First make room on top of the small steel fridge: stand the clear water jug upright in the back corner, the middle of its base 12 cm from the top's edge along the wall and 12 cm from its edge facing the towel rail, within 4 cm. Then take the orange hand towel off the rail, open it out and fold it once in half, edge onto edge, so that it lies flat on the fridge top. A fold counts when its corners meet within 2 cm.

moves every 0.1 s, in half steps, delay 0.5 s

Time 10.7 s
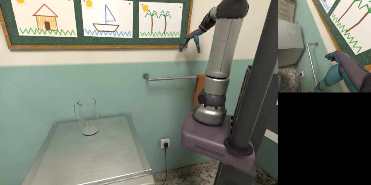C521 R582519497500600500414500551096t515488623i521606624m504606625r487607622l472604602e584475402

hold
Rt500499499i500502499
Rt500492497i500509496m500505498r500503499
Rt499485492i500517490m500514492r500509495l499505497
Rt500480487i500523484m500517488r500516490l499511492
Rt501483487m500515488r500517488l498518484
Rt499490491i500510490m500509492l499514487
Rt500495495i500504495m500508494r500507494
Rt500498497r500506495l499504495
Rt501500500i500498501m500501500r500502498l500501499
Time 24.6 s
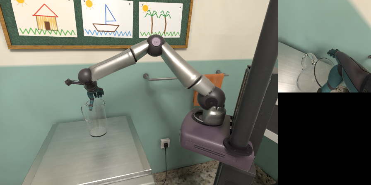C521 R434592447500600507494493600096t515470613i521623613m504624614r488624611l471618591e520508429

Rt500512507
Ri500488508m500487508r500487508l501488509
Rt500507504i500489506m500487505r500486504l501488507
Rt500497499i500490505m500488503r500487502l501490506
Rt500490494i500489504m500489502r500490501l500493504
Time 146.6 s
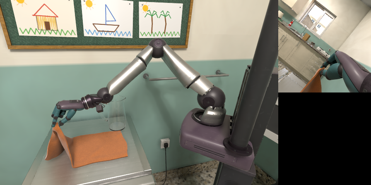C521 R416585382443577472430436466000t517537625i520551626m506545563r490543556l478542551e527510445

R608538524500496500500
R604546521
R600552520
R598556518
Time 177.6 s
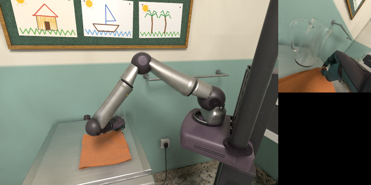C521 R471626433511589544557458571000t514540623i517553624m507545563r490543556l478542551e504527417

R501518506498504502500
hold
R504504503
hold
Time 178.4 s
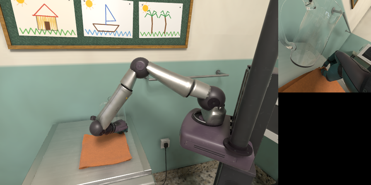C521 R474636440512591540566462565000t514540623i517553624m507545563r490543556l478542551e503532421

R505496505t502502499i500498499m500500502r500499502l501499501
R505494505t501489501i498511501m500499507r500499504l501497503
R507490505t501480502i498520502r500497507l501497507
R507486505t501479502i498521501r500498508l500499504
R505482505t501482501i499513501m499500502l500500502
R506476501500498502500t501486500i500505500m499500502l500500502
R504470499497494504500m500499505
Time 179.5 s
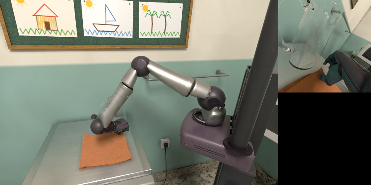C521 R475634441512591540566462565025t515519624i515574626m506544570r490540565l478540557e504530422

R490470470488456498500t499504500
R488474468488454496500
R488474468488454496500
R486474468486452496500
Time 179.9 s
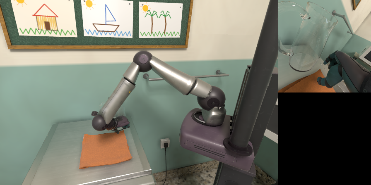C521 R475627440507592538560466572030t516514624i515575626m506543574r490540566l479539559e508521422

R486474468486452498500
R486474468486452498500
R486474468486454496500
R486476468488454496500
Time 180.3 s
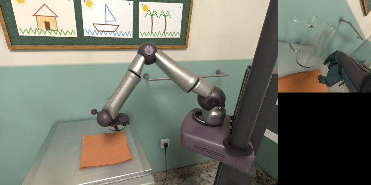C521 R473623435499594533540470586025t515519624i515574626m506543574r490540566l478539560e513514421

R484480469488452496500
R480486471491452495500
R476490472493452495500
R471496474495452493500
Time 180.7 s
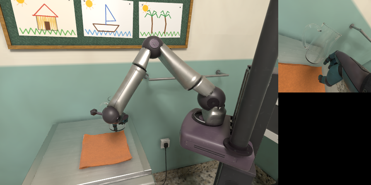C521 R470619429493597525515477596024t515519624i515574626m506543574r490540566l478539560e518507422

R469498473497452493500
R469500475497452493500
R469500475497452493500
R469500475497452493500
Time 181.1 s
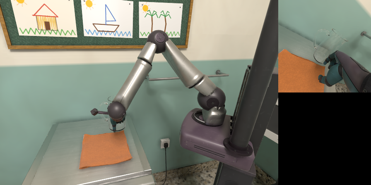C521 R467616424491598516488483598024t515519624i515574626m506543574r490540566l478539560e523502423

R469500475497452493500
R467500475497452493500
R468500473495452495500
R468500473495450495500
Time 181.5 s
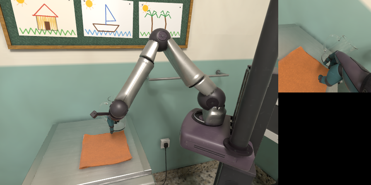C521 R461616419491599512462486591024t515519624i515574626m506543574r490540566l478539560e524501424

R469500475497450493500
R469500477497452493500
R469502479497452493500
R468502481497452495500
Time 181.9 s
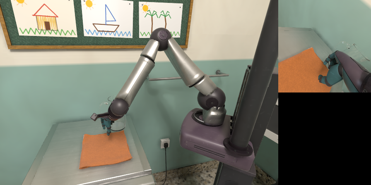C521 R456616415493599508438489578024t515519624i515574626m506543574r490540566l478539560e525501426

R470504484498452498500
R471506488498452498500
R471506490498452498500
R471506490498450498500
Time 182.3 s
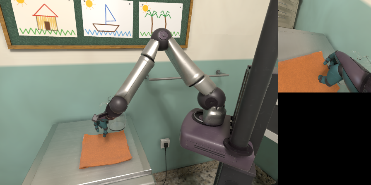C521 R450617410495600504419494558024t515519624i515574626m506543574r490540566l478539560e526501429

R471506490499450496500
R471508490499452496500
R471508490498452498500
R471506492498454498500
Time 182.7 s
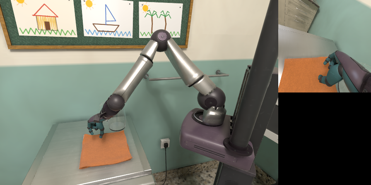C521 R445618408497600502406496534024t515519624i515574626m506543574r490540566l478539560e525503432

R477504493498462500500
R482502495498470500500
R490500497
R496498497500490500500
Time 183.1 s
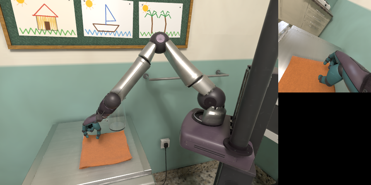C521 R440619406499600501400499507024t515519624i515574626m506543574r490540566l478539560e524506435

hold
R502498500
hold
hold
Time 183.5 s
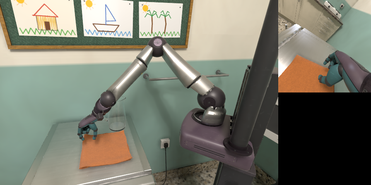C521 R436620405500600500401500486024t515519624i515574626m506543574r490540566l478539560e523511442

hold
R521496505499500504500
R539494512499498506500
R562492517499496508500
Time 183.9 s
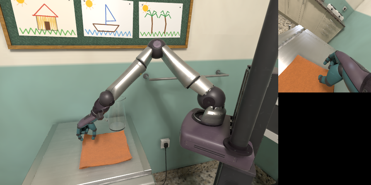C521 R435620404500600500401500484024t515519624i515574626m506543574r490540566l478539560e523512443

R576492521497496510500e547468525
R586492522497496510500e560494573
R601490529496494512500e583522623
R616486535496494516500
R628482539495492520500
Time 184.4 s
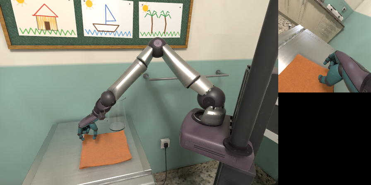C521 R438620405498600500401498483024t515519624i515574626m506543574r490540566l478539560e526507440

R634480537495492520500
R619480531495492518500
R594484524496494514500
R561490515499496510500
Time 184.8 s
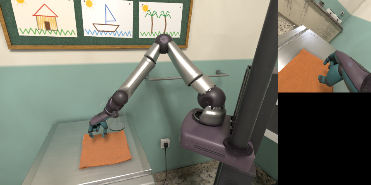C521 R452619409493600499402493481024t515519624i515574626m506543575r490540566l478539560e538509456

hold
hold
hold
hold
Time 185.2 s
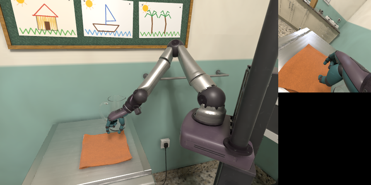C521 R472616415483598496404482477024t515519624i515574626m506543575r490540566l478539560e560515474

hold
hold
hold
R504500501
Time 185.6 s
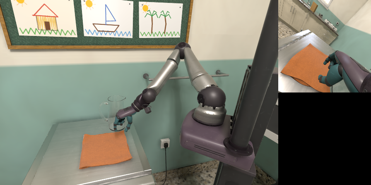C521 R477615416480598495405479476024t515519624i515574626m506543575r490540566l478539560e565517476

hold
hold
R502500498
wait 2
R499504506508502501500e495506503
R496510516516504504500e488510502
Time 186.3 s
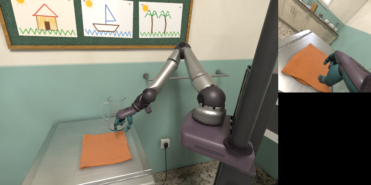C521 R478616416480598495405479476024t515519624i515574626m506543575r490540566l478539560e565517477

R492518525527506508500e473514502
R488522531537506509500e462516499
R487526534541508510500e452520497
R485526536543510510500
R486528538545510512500
R484526538545510512500
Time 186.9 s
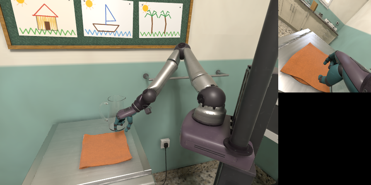C521 R477617418479598500405479476024t515519624i515574626m506543575r490540566l478539560e563519477

R486528538545510512500
R484528540545510512500
R486530538545510512500e431546488
R487532536541508510500
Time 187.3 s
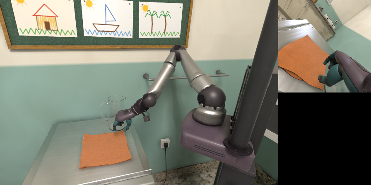C521 R474621425474594523405480476024t515519624i515574626m506543575r490540566l478539560e555522476

R491538531529506508500
R496542528520504505500
R501542520
R504536515
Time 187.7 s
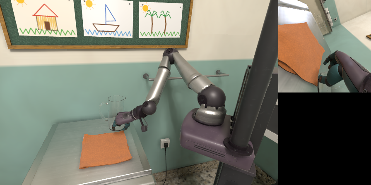C521 R472625432470583546405479476024t515519624i515574626m506543575r490540566l478539560e544528474

R507528509
R505520507
hold
hold
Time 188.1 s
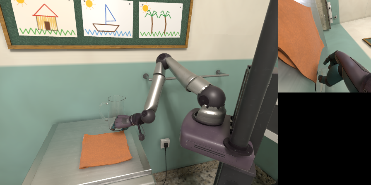C521 R470631438469574560405479476024t515519624i515574626m506543575r490540566l478539560e537535473

hold
hold
R504490499e506498503
R505478497e512486504
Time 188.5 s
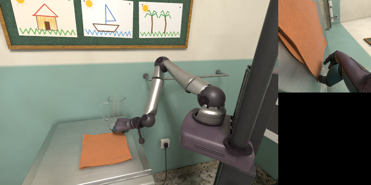C521 R470636440469573561405479476024t515519624i515574626m506543575r490540566l478539560e536538474

R505460493498500500500
R508444487494498499500
R514434470484496496500
R521432454477494495500e549430497
R527434439467492491500e557432498
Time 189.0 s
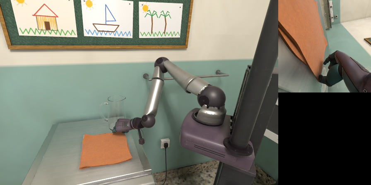C521 R471636440469573561405480476024t514520624i515574626m506543575r490540566l478539560e537538474

R532436432461492490500e563436499
R533438428459492490500e565436495
R532442430461492490500e564442493
R527452441467492491500e554454492
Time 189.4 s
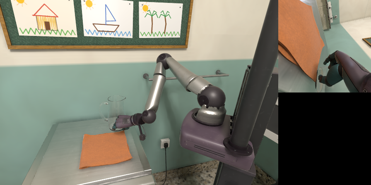C521 R472627437469576557405479476024t515520624i515574626m506543575r490540566l478539560e542528473

R520464456475494492500e541466494
R514478474484496496500e525480497
hold
hold
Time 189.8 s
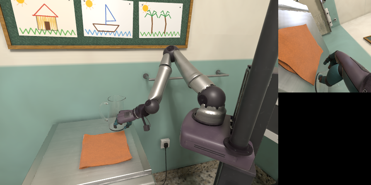C521 R476617425471588539405479476024t515520624i515574626m506543575r490540566l478539560e552518472

hold
hold
hold
hold
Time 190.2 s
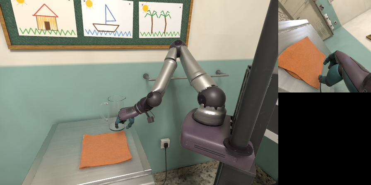C521 R479612418473593526405480476024t515520624i515574626m506543575r490540566l478539560e557513472

hold
hold
hold
hold
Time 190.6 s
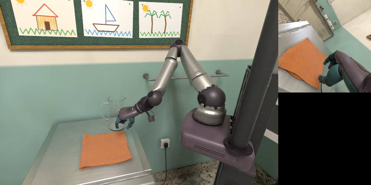C521 R480612417473593525405479476024t515520624i515574626m506543575r490540566l478539560e557513472

hold
hold
hold
hold
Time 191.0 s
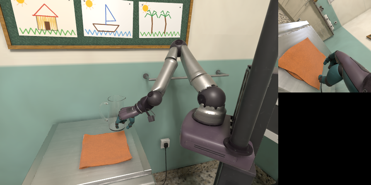C521 R480612418473593525405479476024t515520624i515574626m506543575r490540566l478539560e557513472

done
